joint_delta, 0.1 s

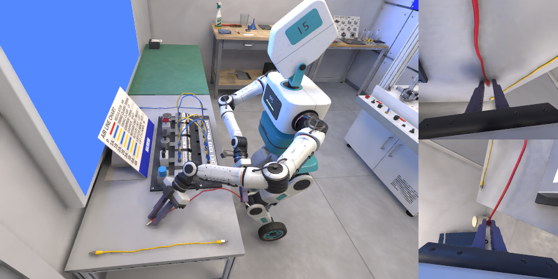R joints 69 -12 -96 82 -127 26 104, 329 365 30, 4 87 -49, 8 -49 -87, 12. L joints 85 44 -100 72 -134 58 -103, 710 416 17, 62 35 -70, -50 87 0, 23. Torso joints 269. Base. Camera 587 862 816, -13 -75 -65, -99 12 6

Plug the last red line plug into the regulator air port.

R500500500500501500500488 L499499500498501499499493 B500500500
